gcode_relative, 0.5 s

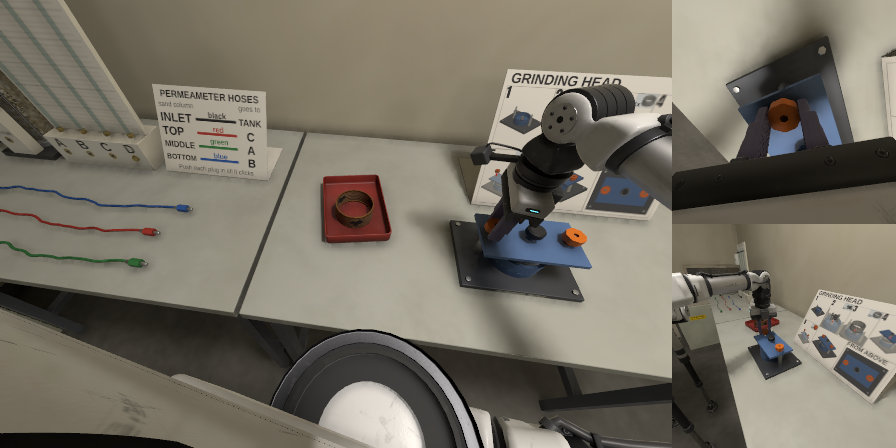R 620 -181 101, 0 0 -100, 100 -3 0, 32. Base. Camera 241 23 490, 59 18 -78, 29 -96 0

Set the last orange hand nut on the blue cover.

G91 G1 X-1.2 Y0.7 Z-0.2 A0.0 B0.1 C-63.0 S0.4
